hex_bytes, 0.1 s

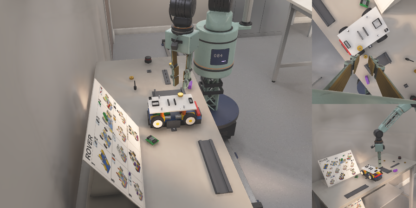R 95 657 1093, 0 100 0, -81 0 58, 38. Base. Camera 798, -2 58 81, 100 3 0

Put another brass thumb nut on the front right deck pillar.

7E680A83580180C65BC2E800800800
